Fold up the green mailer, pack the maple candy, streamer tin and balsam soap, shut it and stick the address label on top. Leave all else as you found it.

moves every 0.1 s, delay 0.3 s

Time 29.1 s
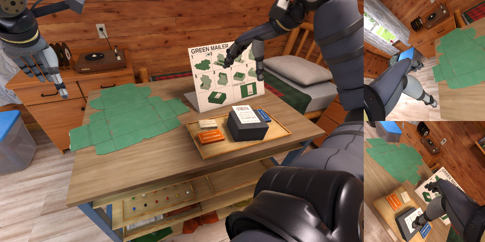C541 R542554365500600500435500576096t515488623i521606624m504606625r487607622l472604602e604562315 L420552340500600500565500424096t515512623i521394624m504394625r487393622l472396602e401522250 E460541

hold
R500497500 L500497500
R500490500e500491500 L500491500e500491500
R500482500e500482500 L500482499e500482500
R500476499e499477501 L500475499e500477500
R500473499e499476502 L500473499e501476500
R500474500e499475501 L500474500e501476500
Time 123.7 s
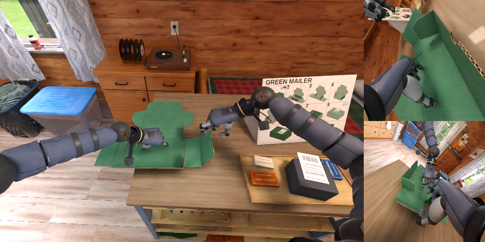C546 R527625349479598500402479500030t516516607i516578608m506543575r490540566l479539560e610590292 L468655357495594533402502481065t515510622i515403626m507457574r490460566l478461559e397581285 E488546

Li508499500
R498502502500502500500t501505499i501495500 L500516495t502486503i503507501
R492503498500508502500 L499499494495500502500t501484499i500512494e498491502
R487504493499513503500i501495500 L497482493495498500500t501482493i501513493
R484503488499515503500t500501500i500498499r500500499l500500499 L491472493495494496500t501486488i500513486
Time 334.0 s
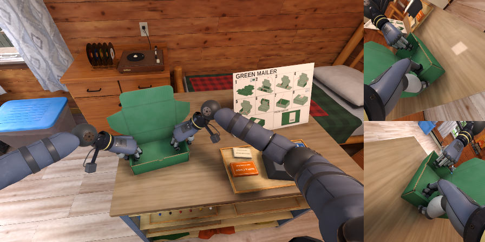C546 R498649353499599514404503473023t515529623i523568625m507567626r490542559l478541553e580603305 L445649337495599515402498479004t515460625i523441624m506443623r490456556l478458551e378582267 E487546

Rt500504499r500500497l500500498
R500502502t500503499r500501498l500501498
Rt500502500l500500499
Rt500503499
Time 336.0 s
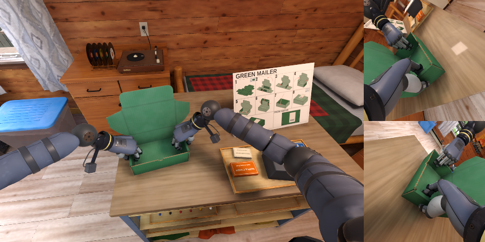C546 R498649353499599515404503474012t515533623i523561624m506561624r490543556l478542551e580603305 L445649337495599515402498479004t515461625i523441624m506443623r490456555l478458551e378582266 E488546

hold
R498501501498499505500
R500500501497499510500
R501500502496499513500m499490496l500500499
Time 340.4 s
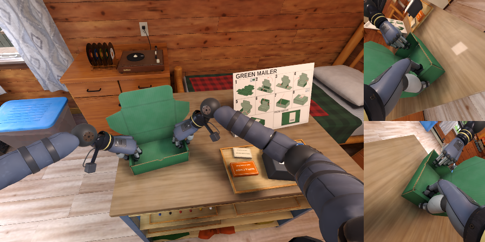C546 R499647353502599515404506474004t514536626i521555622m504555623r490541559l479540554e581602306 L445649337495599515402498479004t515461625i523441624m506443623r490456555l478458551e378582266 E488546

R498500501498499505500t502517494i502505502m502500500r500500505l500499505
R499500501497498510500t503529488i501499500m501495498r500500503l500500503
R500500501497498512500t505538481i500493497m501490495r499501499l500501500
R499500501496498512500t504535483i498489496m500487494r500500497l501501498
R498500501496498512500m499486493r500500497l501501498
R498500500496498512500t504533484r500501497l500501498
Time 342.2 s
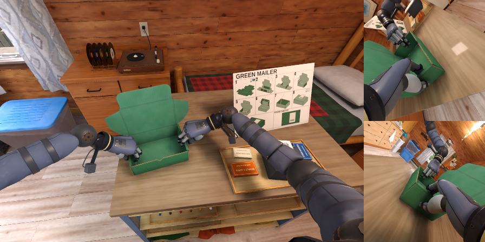C546 R500646353455589501415457470005t514540625i523560624m504560626r490543556l478542551e583609298 L445650337496599515402499479003t515461625i523442624m506443623r490457555l478458551e378582266 E488546

R494502499502501492500t505524490i498490496m502487492
R494502499503502489500t504521492i499491496m501488493
R494503499503502488500t503518494i499490496m499489494
R494504499503501488500t503517495i499491497
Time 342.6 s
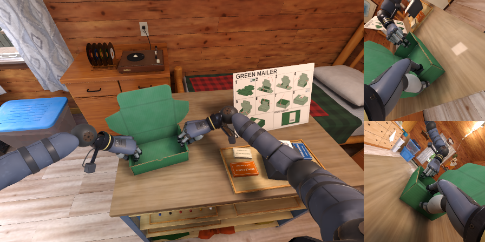C546 R500646353457590502414459470005t515540625i523560624m505560626r490543556l478542551e583609298 L445650337496599515402499480003t515461625i523442624m506443623r490457555l478458551e378582266 E488546

R494505499502501489500t503517494i499493497
R495506500501501493500t503517494i499494498m499491495
R496508500i499495498
R497511500m499492496
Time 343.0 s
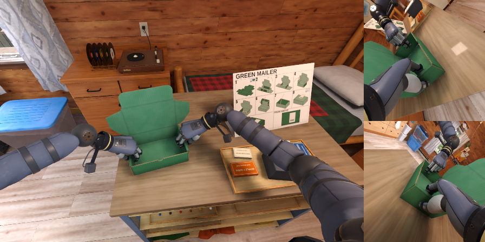C546 R500647353474596507407477471005t515538625i523558624m506558624r490543556l478542551e584606301 L445650337496599515402499480004t515461625i523442624m506443623r490456555l478458551e378582266 E488546

R497514500
R497517500t503516495
R497520500t501519493i500499500m500496499
R498522500
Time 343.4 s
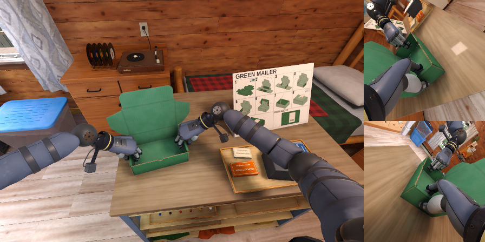C546 R499648354480598509406483472005t515538625i523558623m506558624r490543556l478542551e583605302 L445650337495599515402498480004t515461625i523442624m506443623r490456556l478458551e378582267 E488546

R498524500
R497524500
hold
hold
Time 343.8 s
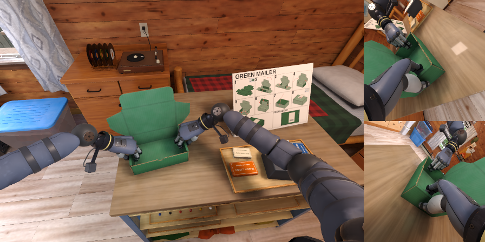C546 R499649354479597511406483471005t515538625i523558624m506558624r490544556l478542551e583606302 L445650338495599515402498480004t515461625i523442624m506443623r490456556l478458551e378582268 E488546

R497518499497500496500t502527489i499495498m500492496r500499501 L501509500498497499500
R497512499497500495500t504535483i499491496m499488494 L504507501498494499500
R496506499498500494500t504535483i499490496m499487494 L506504502498493499500
R496501500498501495500 L507502504498494499500
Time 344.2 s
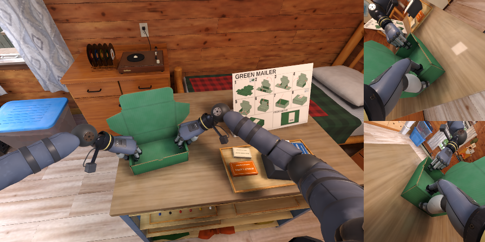C546 R499649355478597512406482471005t515538625i523558624m506558624r489544555l478542551e583606302 L445650338495599515402498479004t515461625i523441625m506443623r490456556l478458551e378582268 E488546

R494500504498502497500 L504502509499497499500
R491500508499502499500 L500502515500501499500t505464482i498508496m500510495
R490500509499503500500 L498502519500503499500
R490500510499503501500 L497502520499504498500
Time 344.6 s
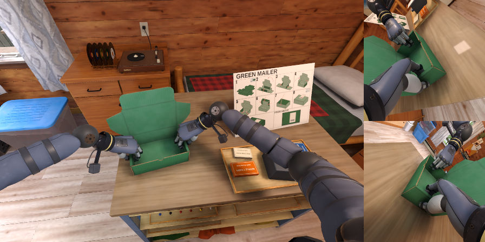C546 R500649354486598512405489472004t515539625i524558624m505558624r490543556l478542551e584604302 L446649337494599513404498471004t514462625i523444624m506444623r490457556l478458551e378581266 E488546

R490500510499503501500 L497502519499504498500
R489500509499503501500 L497502517500503498500
R491500505 L500502511
hold
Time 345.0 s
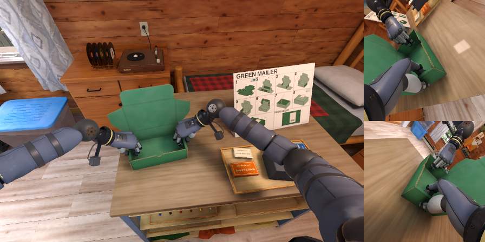C546 R498649358488599511403491476004t515539625i523558623m505558624r490543556l478542551e580604304 L444649343494599513404497474004t514462625i522444624m507444623r490457556l478458551e381582269 E488546

hold
hold
Rt502519493i499496498m500494497 L504501501500501496500t503480493i500504499m499505498
R496500499499499503500t500499500i500499500m500499500 L503500501501501494500t499500500i500500501m500501500
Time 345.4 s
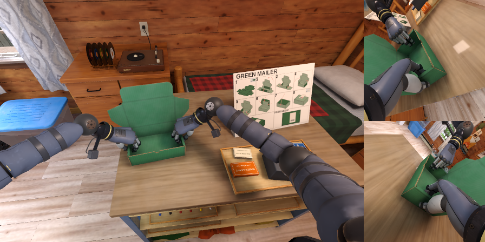C546 R497648360488599511403490479004t515539625i523558623m505558624r490543556l478542551e578603305 L442649348494599513403498476004t514462625i522444624m507444623r490457556l478458551e384583272 E488546

R496499499t500499500i500502500m500501500 L502500500501501493500t500501500i500498500m500498500
R497498500t500499499i500503500m500503500 L501499500501501493500t500501500i500497500m500497500
R499497500500500499500t500499499i500505500m500505500 L500499500501500493500t500501499i500495500m500496500
R500498500t500492499i501509501m500509501r500499502l500499501 L499498500501500493500t501508499i500491501m500491501r500501502l500501501
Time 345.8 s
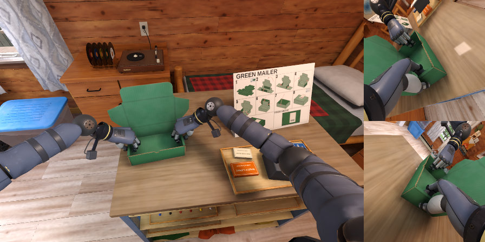C546 R496648360486598511403488478007t515535626i523557623m505558624r490543556l478542551e578604305 L442649348499599514403502477007t514465626i523443624m507444624r490457556l478458551e383584271 E488546

R501498500501501498500t501488499i500511502m500510501r500498504l501498505 L498496499501500497500t501512498i500488501m500489501r500502504l500500503
R502498500501501498500t501490499i500507502m501506501r500499503l500499503 L497495499500500502500t501510498i501492501m500493501r500501503l500501503e497492501
Rt500496500i500502501r500499506l501498503 L499496499t500503499i501498500m500497501r500501506l501502506
R501500500500500499500t500501500i500499500r500499505l501498503 Lt500499500i501501500r500501505
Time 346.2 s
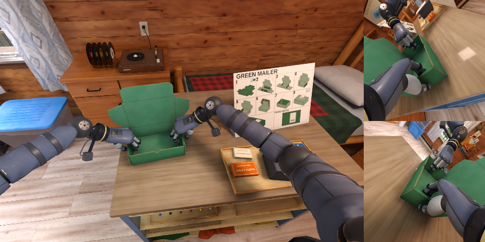C546 R496647360487599511403489478021t515529625i524565624m505565625r490542558l478541552e578603305 L443648348508598516403511477020t515471625i523436625m507436624r490458557l478459552e383586268 E488546

R500501500r500499505 Lr500501505l500500503
Rr500500502 L499500500l500500502
Rr500500501l500500501 Lt500499500
Rr500500501
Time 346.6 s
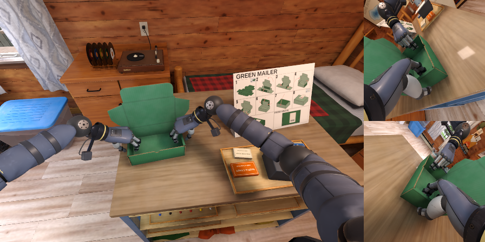C546 R497647360489599512403491479032t515523625i524570625m506569625r490540563l479539556e578603305 L442647347505599515403509478031t515477624i524431625m507431625r490459563l479461557e382584268 E488546

R501500499l500501501 L500499499
R501500498l500501501 L500499498
hold
hold
hold
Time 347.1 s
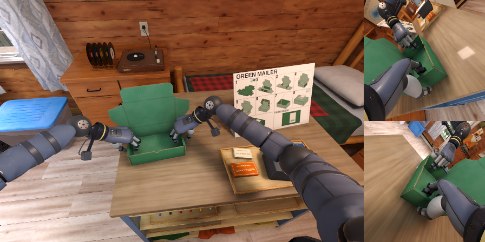C546 R497647360489599512403492479030t515524625i524569625m506569625r490540566l479538559e578603305 L442647347505599515403509477030t515476624i524431625m507431625r490460566l478461559e382584268 E488546

R500486500 L500477501500500499500
R501471500500500501500 L497456500500499498500
R503464500500500502500e509486507 L484454493503495497500
R506467499 L469466483505490496500
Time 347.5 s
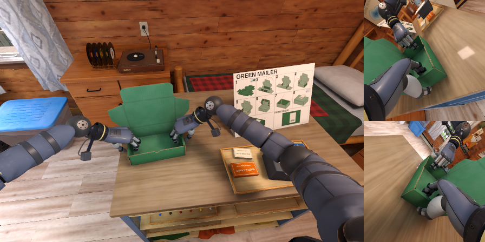C546 R497647360489599512403492479030t515524625i524569625m506569625r490540566l478539559e579603305 L442647347505599516403509477030t515476624i524431625m507431625r490460566l478461559e381584268 E488546

R514472499500503501500 L458475477506487496500e467484452
R521477499500506501500 L454480475506486495500e470484446
R528482500500508502500 L454482474506485495500e475484444
R529484500501508502500 L458483476506486495500
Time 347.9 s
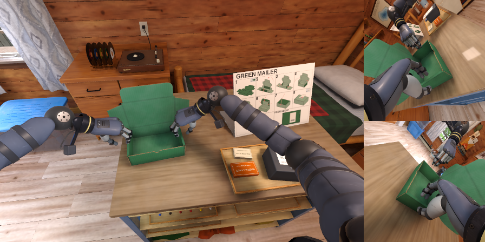C546 R498634360487598512403490479030t515524625i524569625m506569625r490540566l478539559e582598307 L435630344508598520405514471030t515476624i524431625m507431625r490460566l478461559e373578260 E487546

R519490499 L474489485504492497500
hold
hold
hold
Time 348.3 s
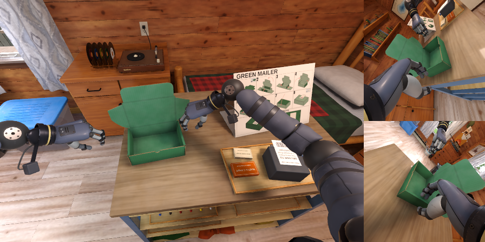C546 R509626360486598514401488489030t515524625i524569625m506569625r490540566l478539559e592595303 L416622334509595531415524453030t515476624i524431625m507431625r490460566l478461559e362571237 E488546

hold
hold
R501499499
L500500499
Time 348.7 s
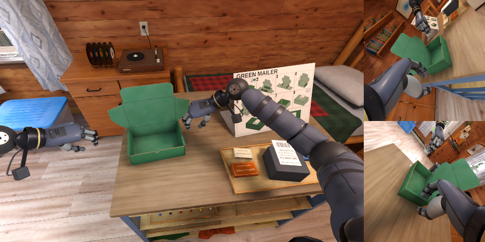C546 R510625360486598514401488490030t515524625i524569625m506569625r490540566l478539559e594594302 L414621333509594532416525452030t515476624i524431625m507431625r490460566l478461559e362570234 E488546

hold
R500500500 L500500500
hold
hold
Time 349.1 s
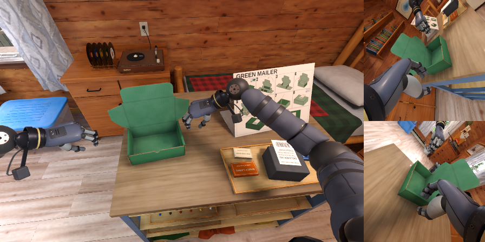C546 R510624360486598514401488490030t515524625i524569625m506569625r490540566l478539559e594594303 L414621333509594532416525452030t515476624i524431625m507431625r490460566l478461559e362570234 E488546

Rt500498500i500503500m500501500
Rt499485502i500519500m500511501r500499504l501500501
Rt499463498i499540494m500532498r498509529l501498514
Rt500450487i498547487m498548490r495545547l497519540
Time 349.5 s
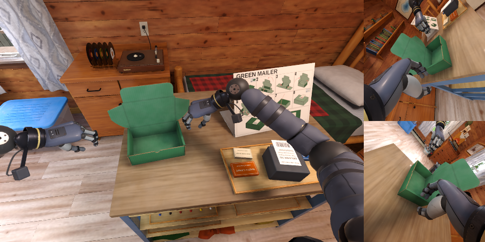C546 R510624360486598514401488490030t515524625i524569625m506569625r490540566l478539559e594594303 L414621333509594532416525452030t515476624i524431625m507431625r490460566l478461559e362570234 E488546

Rt500458481i497537484m498542485r493580535l492562539
Rt498475484m498529485r499579507l488583509
Rt500491492i499510493m499514491r502546490l494561486
Rt501496497r503517491l499527481
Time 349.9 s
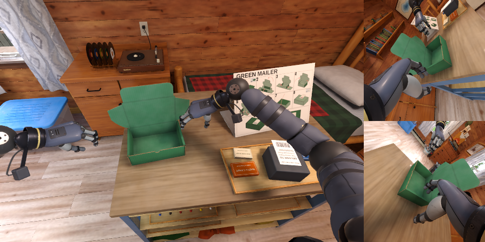C546 R510624360487598514401488490096t515489623i523607620m506601623r488551598l479539579e594594303 L414621333509594532416525452030t515476624i524431625m507431625r490460566l478461559e362570234 E488546

Rt501498498r502506496l501509491
R510502493499500500500t500506505i500491507m500491507r501492507l503492508
R527505481497500499500t500512509i500488510m500488510r501489509l502490510
R541507472496500498500i500488509m500488509r500488509l502490510
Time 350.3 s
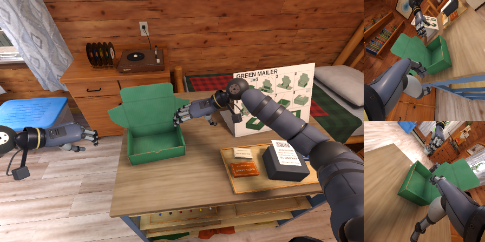C546 R510624360487598514401488490096t515465608i521629608m504630609r486628606l469621588e594594303 L414621333509594532416525452030t515476624i524431625m507431625r490460566l478461559e362570234 E488546

R546507469496500498500t500509506i500495504m500495504r500496503
R546508469496500498500i500495503m500495503r500496503
R544508469495500498500t500504503m500496503r500496503
R544508469495500498500t500501501i500499500m499500500
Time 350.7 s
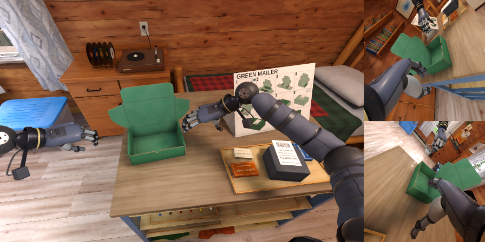C546 R520626353488599511401489490096t515474615i521618617m504619618r488619614l472612597e603593296 L414621333510594532416525452030t515476624i524431625m507431625r490460566l478461559e362570234 E488546

R544509470495500498500t500500499i500495502m500498501
R545509469496500498500t500496497i500499501m500499501
R544508469496500498500t500501500i500502499m501500500
R534506477496500498500t500511504i500498501m500498501
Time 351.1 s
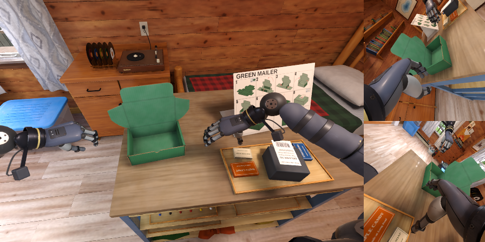C546 R537629341490599506401491491096t515480619i521614619m504614621r488615617l472611598e618585282 L414621333509594532416525452030t515476624i524431625m507431625r490460566l478461559e362570234 E487546

R516503489t500502501i500500501m500499500
R504501498t500502501i500498501m500498501
Rt500496499i500501500m500501500
hold
